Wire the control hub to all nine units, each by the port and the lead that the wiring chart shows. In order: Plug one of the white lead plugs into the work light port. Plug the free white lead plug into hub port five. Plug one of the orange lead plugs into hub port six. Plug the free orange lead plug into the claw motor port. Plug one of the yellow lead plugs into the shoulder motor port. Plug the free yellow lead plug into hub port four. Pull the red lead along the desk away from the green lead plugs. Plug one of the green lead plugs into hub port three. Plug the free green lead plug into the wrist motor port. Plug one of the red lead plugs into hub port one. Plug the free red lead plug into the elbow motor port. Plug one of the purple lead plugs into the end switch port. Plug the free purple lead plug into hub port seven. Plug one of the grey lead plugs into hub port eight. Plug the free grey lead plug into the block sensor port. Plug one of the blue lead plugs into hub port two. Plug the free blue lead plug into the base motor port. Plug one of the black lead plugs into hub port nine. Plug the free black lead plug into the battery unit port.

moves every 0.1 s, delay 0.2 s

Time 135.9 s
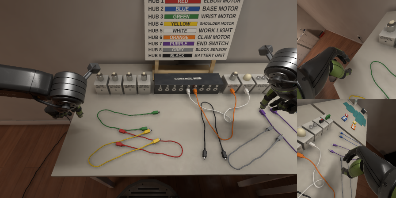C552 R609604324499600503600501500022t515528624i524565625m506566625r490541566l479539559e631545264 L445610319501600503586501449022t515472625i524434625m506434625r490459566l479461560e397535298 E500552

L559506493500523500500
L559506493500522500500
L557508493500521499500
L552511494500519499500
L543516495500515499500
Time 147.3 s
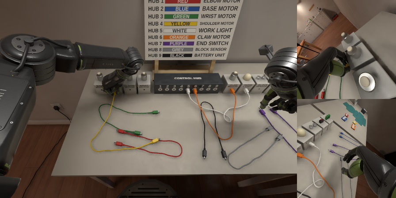C552 R609604324499600504600501500022t515528624i524565625m506566625r490541566l479539559e631545265 L460629364499600500600501503006t514463624i524442625m506441625r490457556l478458550e436550318 E500552

L501499509t507473488m500516491
Lt504473488m500514493
hold
hold
L499499502502501499500
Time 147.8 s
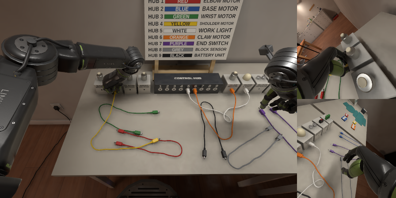C551 R609604324499600504600501500022t515528624i524565625m506566625r490541566l479539559e631545265 L461629365499600500600501504007t514463624i523441625m507441625r490457556l478458550e437551318 E500552

L499499498
L499499497501501500500
L499499496
hold
hold
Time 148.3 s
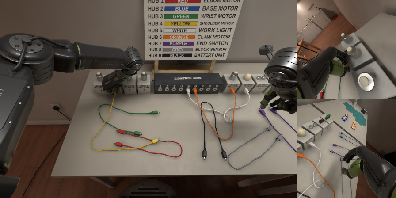C552 R609604324499600503600501500022t515528624i524565625m506566625r490541566l479539559e631545264 L460629363499600502600501503007t516463624i524441625m507441625r490457556l478458550e435550317 E500552

R491499496 L499499498t501479492i498511496m499510496
R481500495 L499499499t500493498i499504499m500504499
R472501494500504499500 Lt500501500i500499500m500499500
R465502493500508500500 L499499499t500503500i500497500m500497500
R456504491500510500500e480489537 Lt500504500i500495500m500495500
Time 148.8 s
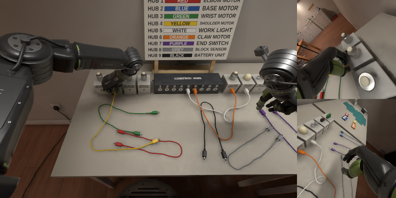C552 R602604322500600504600500497022t515528624i524565625m506566625r490541566l479539559e629543269 L460628363499600502600501503009t516465625i524440626m507440626r490457556l478458550e434550317 E500552

R449505489500513500500e471482544 L499497499t499507500i499493500m500493500r500502504l500501504
R444504489500516500500e461476548 L499491499i499496500m500496500l500501503
R443504489500518500500e457482546 L499485499t499503500i500499500r500502507l501502505
R442504488500520501500e455489542 L497479499i500501500r500501504l500501502
R442505488500521501500e453490537 L495475496r500500504l500500502
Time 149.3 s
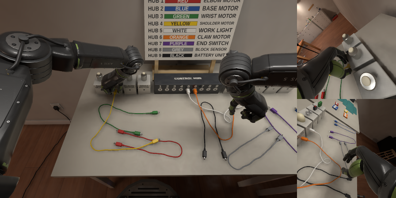C552 R575607317502600504596500471022t515528624i524565625m506565625r490541566l479539559e611535292 L460625363499600502600501503023t516472625i524434626m507434626r490459560l478460554e434548316 E500552

R442505488500521501500e451495533 L487471491r500500502l500500502
R442505488499522501500e454503528 L476472485r500500502
R441505488499522501500e456507524 L464476479500501500500r500500502
R441505488500521501500 L456483474500501500500l501500502
R442505489501520501500 L452488472
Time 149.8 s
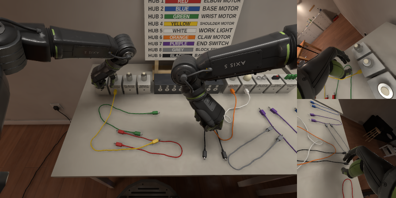C552 R544611311503600503577499436022t515528624i524565625m506565625r490541566l479539559e585534309 L450612357499600503600501502022t515472625i524435626m507434626r490459565l478460557e421538312 E500552

R443506489500519502500 L451492471500500500500
R447509489500518502500e464518511 L452493471500501500500e455492468
R452512491500516501500e467519508 L452493471
R461517493500512501500 L453493471
R471520494501509502500 L455493472
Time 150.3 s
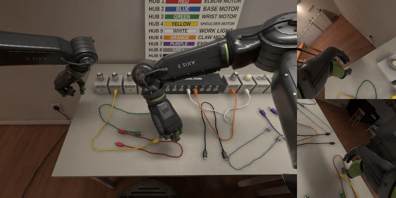C552 R515616305504600502550499414022t515528624i524565625m506565625r490541566l479539559e564541316 L424607342500600503600500501022t515472625i524435626m507434626r490459566l479460559e396533295 E500552

R482522496501507502500 L459494474500501501500
R491521498500505501500 L464494477
R497517499 L470495481
R499511499 L474496484500500500500
R500505500 L479496487
